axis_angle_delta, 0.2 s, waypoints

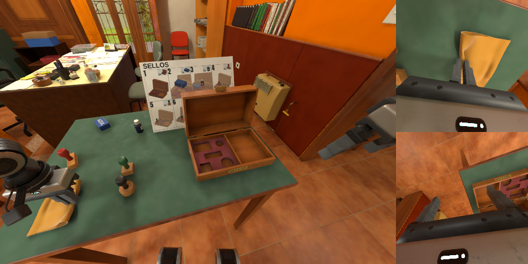R 314 -330 201, 20 4 -98, -18 98 1, 110. L 265 382 14, 0 0 -100, -26 97 0, 6. Base. Camera 123 1 429, 73 2 -68, 2 -100 0

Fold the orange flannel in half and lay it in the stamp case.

right position: 0.0 0.0 0.0
left position: -0.1 0.3 -0.2; rotation: 0.65 0.69 0.32 0.3; gripper: 0.3
base: 0.0 0.0 0.0
